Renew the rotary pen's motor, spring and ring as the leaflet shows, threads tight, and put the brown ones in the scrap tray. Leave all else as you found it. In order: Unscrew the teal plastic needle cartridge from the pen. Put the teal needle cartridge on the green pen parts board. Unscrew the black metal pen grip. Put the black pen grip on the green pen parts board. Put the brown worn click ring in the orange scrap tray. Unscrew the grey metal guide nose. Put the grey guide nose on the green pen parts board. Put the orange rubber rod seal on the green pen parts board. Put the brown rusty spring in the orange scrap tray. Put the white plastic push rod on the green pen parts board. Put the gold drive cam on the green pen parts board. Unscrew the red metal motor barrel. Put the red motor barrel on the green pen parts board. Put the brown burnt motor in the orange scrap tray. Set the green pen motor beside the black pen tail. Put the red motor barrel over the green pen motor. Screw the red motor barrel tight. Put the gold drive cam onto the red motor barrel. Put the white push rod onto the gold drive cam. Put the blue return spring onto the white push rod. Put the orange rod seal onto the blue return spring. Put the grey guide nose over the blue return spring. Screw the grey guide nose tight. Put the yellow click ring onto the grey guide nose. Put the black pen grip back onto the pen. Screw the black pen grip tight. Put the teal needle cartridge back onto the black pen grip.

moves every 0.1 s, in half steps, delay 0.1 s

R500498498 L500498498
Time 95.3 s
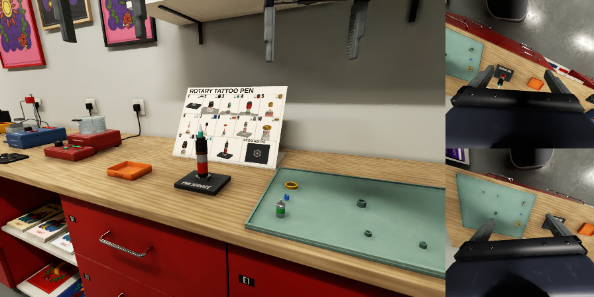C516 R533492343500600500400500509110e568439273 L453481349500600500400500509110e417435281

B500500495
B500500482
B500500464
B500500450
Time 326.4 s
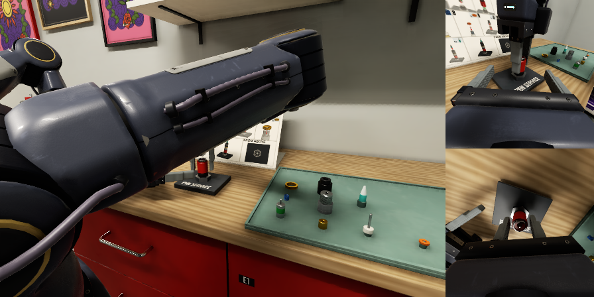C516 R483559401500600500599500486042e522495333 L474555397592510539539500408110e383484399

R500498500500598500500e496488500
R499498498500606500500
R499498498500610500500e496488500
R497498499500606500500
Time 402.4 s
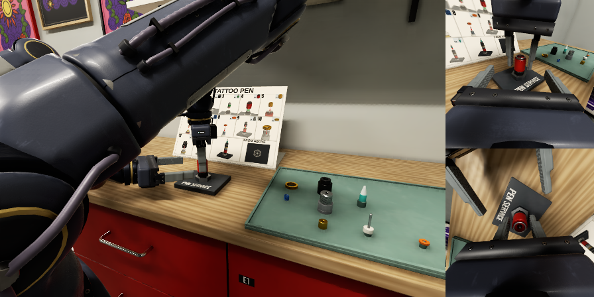C516 R483558401500600500465500594042e513476332 L474555397592510539539500408110e383484398

R499498498500390500500e516526502
R499500498500390500500
R497500499500392500500
R497498499500390500500e510524504
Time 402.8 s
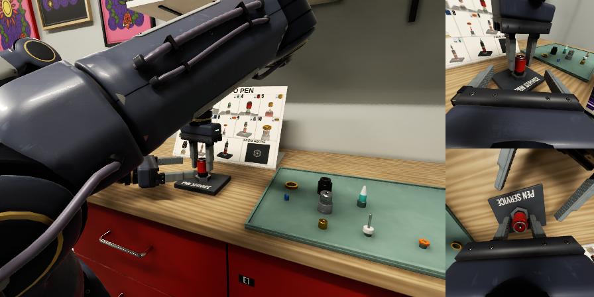C516 R483558401500600500408500539042e515480332 L474555397592510539539500408110e383484398

R499496498500392500500
R499498498500392500500e512524502
R499500498500390500500
R499500498500390500500e508524503
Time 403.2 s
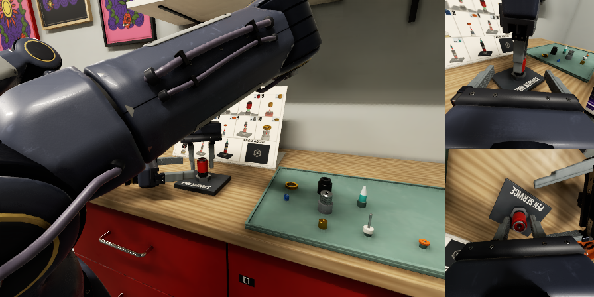C516 R483558401500600500408500461042e518485332 L474555397592510539539500408110e383484399

R497498499502392499500
R499498498502392499500e508522503
R499498498500390500500
R499500498500394500500
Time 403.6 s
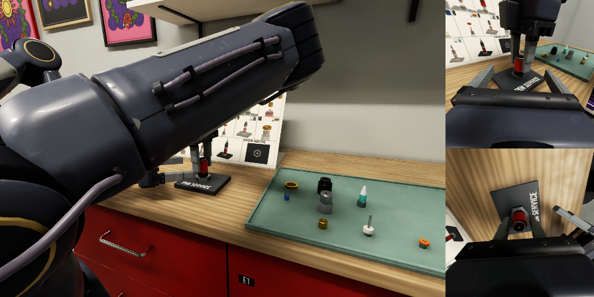C516 R483558401500600500465500406042e520489332 L474554397592510539539500408110e383484398

R497500499500394500500e504520505
R497498499502392499500
R499500498502394499500e506520504
R499500498500392500500
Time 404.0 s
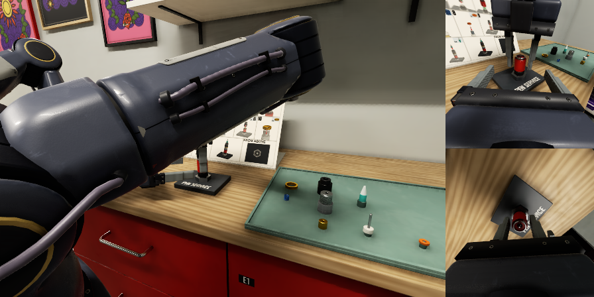C516 R483558401500600500542500409042e521493333 L474555397592510539539500408110e383484399

R499500498500390500500e502520506
R497498499500390500500
R499498498500390500500e502518504
R499498498502396499500
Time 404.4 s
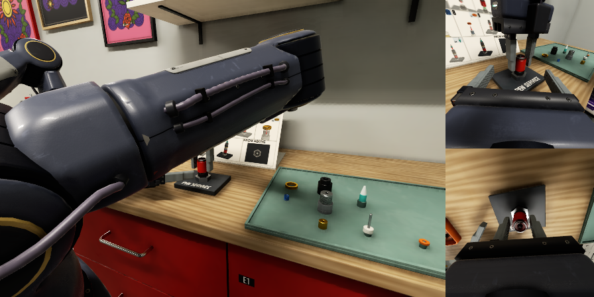C516 R483558401500600500594500467042e521496333 L474555398592510539539500408110e383484399

R499500498502412499500
R497498499500436500500e502512504
R497498499500466500500
hold
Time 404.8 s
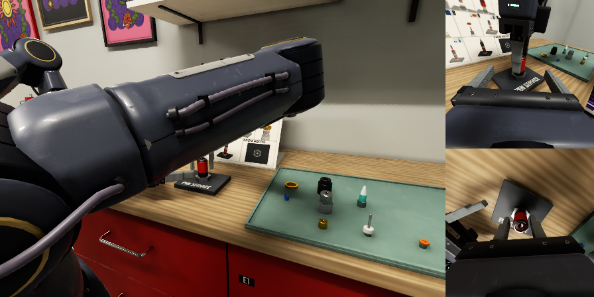C516 R483558401500600500599500515042e522498333 L474554397592510539539500408110e383484399

hold
R499498498500502500460
R499498498500500500460
R499498498500500500460
R499498498500500500463
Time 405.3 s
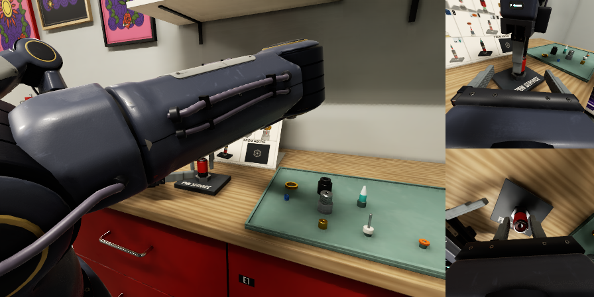C516 R483558401500600500599500516031e522498333 L474555397592510539539500408110e383484399

hold
hold
hold
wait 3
R497500499500516500500
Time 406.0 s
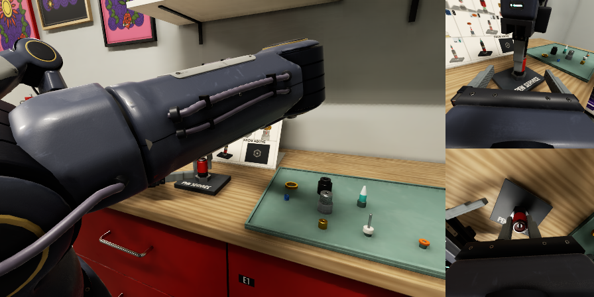C516 R483558401500600500599500516029e522498333 L474555397592510539539500408110e383484399

R498502496500532500500
R498502496500540500500
R498502496500546500500e498502501
R497502499498564501500
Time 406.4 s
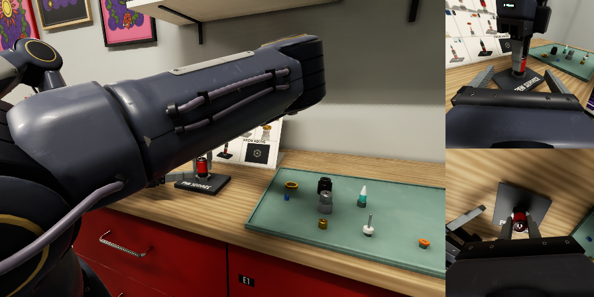C516 R483558401500600501599500488029e522497333 L474555398592510539539500408110e383484399

R497502499498580501500
R497502497500588500500e498492501
R497502497500590500500
R497502499500590500500e498494501
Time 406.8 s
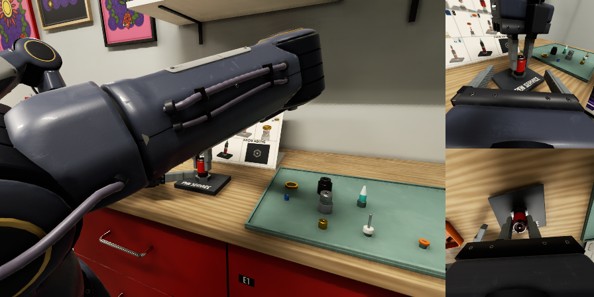C516 R483558401500600500574500433029e521494333 L474554397592510539539500408110e383484399

R497502499500590500500
R497502499500588500500
R497502499500588500500e496492500
R497500497501590502500
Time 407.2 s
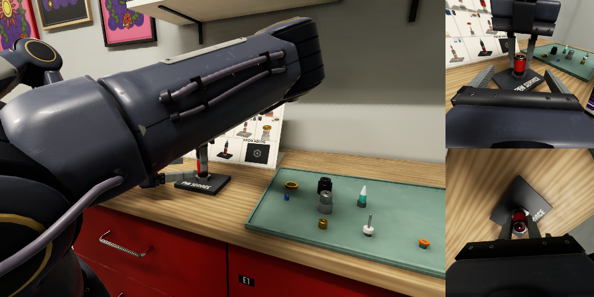C516 R483558401501600500517500401029e520491333 L474555397592510539539500408110e383484399

R498500496501590502500e497492499
R497500497500590500500
R497500497498588501500
R497500497498590501500e494492502
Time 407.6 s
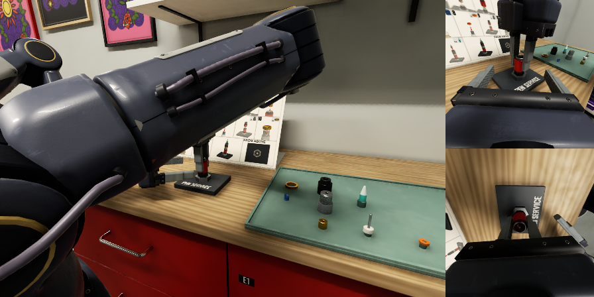C516 R483558401500600500453500412029e519488332 L474555397592510539539500408110e383484399

R497500497500590500500
R497500497500588500500
R497500497499588503500e494490502
R497500497499588503500
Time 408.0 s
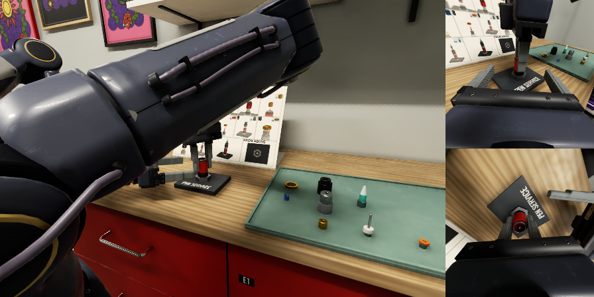C516 R483558401500600500409500459029e518485332 L474555397592510539539500408110e383484399

R497500497500590500500e493490503
R497500497500590500500
R497500497499588503500
R497500497499588503500e490490502
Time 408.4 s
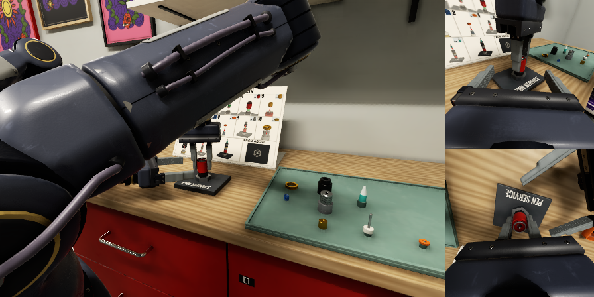C516 R483558401500600500403500524029e516482332 L474555397592510539539500408110e383484399

R497500497500590500500
R497500497500590500500
R497500499500590500500e491488504
R497500499499588503500
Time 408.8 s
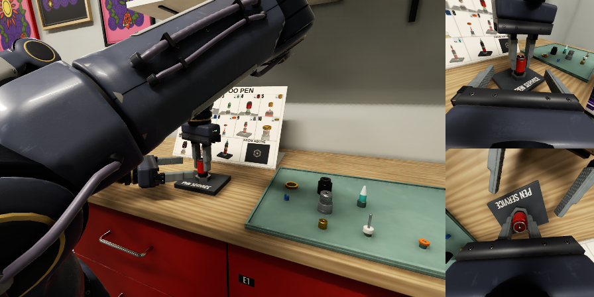C516 R483558401501600500438500578029e514478332 L474554397592510539539500408110e383484398

R497500497501590502500
R497500497500588500500e490486502
R497500499500588500500
R497500497500590500500
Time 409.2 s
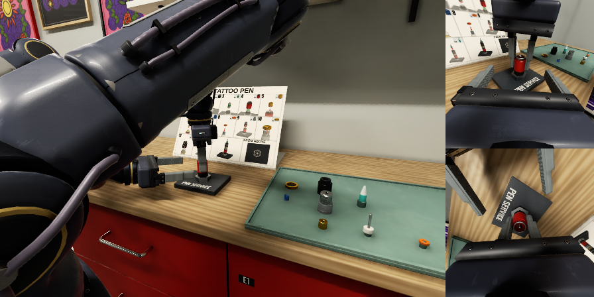C516 R483558401500600500499500600029e512475332 L474555397592510539539500408110e383484399

R497500497500590500500e486488502
R497500497500590500500
R497500497501584502500
R497500497500570500500
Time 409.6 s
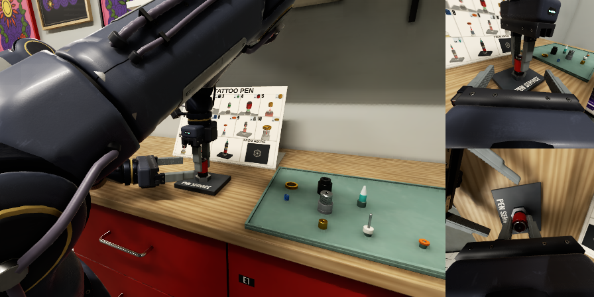C516 R483558401500600500561500579029e508471332 L474555397592510539539500408110e383484398

R497500497498550501500e495498504
R497500497498528501500
hold
hold
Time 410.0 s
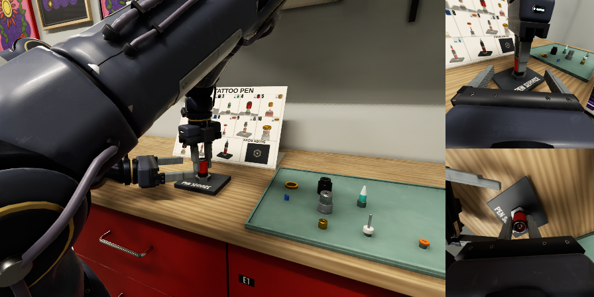C516 R483558401500600500578500562029e507470333 L474555397592510539539500408110e383484399

R497500497500498500515
R497500497500498500513
hold
hold
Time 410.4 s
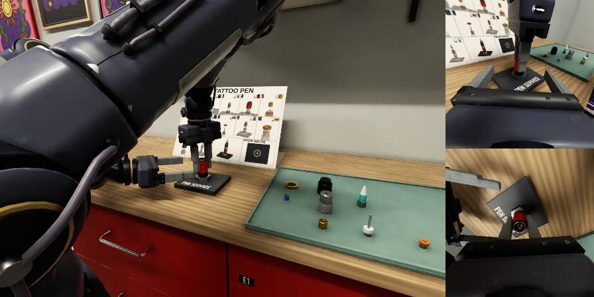C516 R483559401500600500578500563043e507470333 L474555397592510539539500408110e383484399

R499498498
hold
R499498498500498500500
R499498498500484500500
R499498498500468500500
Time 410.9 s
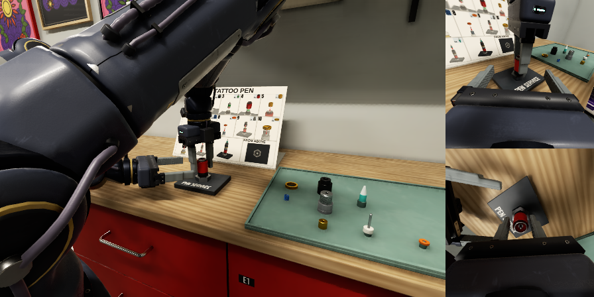C516 R483559401500600500577500564042e507470333 L474555397592510539539500408110e383484399

R500498500500458500500
R502498499500446500500
R501498497500424500500e517520499
R499498498500404500500
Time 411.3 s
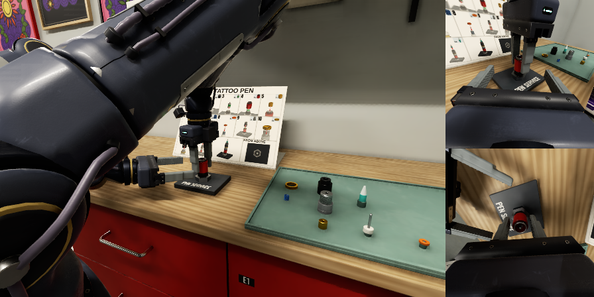C516 R483558401500600500549500587042e509472332 L474555398592510539539500408110e383484399

R499500498500394500500
R497498499500392500500e518526501
R497498499500392500500
R499498498500392500500
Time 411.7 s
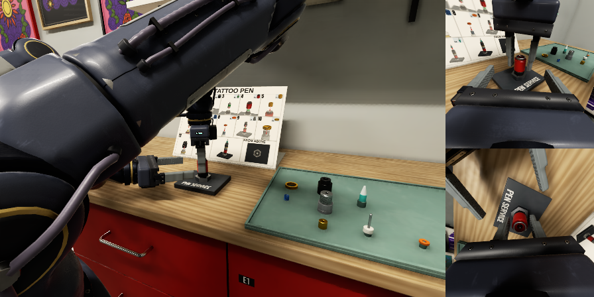C516 R483558401500600500474500597042e513477332 L474555397592510539539500408110e383484399

R499498498500390500500e514524503
R499498498500392500500
R499500498500392500500e512526503
R499500498500392500500
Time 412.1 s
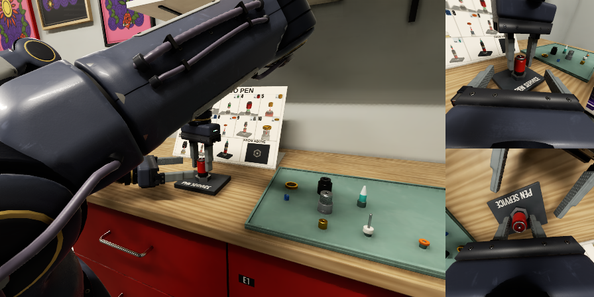C516 R483558401500600500412500548042e516481332 L474555397592510539539500408110e383484399

R499500498500392500500e510524502
R499498498500390500500
R499498498500394500500e510524502
R499498498500392500500
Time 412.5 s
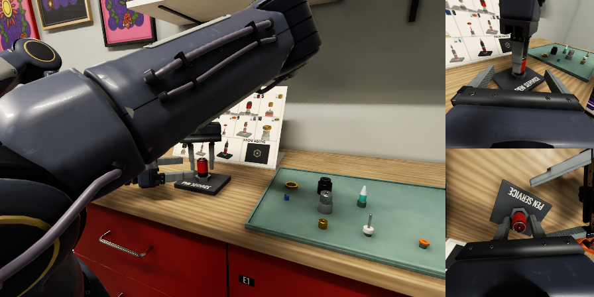C516 R483558401500600500405500470042e518486332 L474555397592510539539500408110e383484398

R497500499500392500500
R499500498502390499500e508522503
R499500498502392499500
R499500498500392500500e506522504
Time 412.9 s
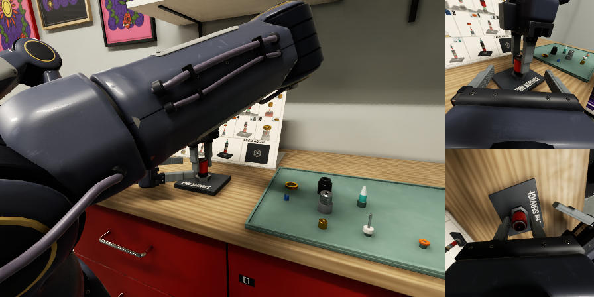C516 R483558401500600500455500411042e520490332 L474555397592510539539500408110e383484399

R497498499500390500500
R499498498500394500500e503518503
R499498498502394499500
R499498498502390499500e505518502
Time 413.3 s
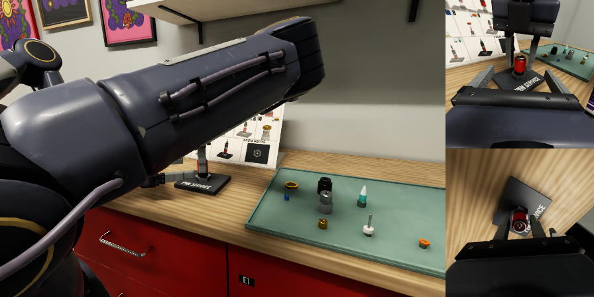C516 R483558401500600500533500406042e521493333 L474555398592510539539500408110e383484398

R497498499500392500500
R499500498500392500500e502518506
R499500498500392500500
R499498498500394500500e502516504
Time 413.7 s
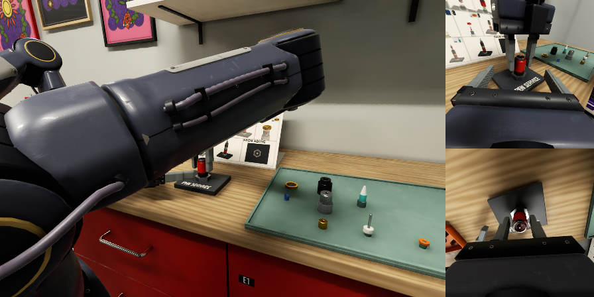C516 R483558401500600500591500459042e522496333 L474555397592510539539500408110e383484399

R499498498500414500500
R499498498500440500500
R499498498502466499500
hold
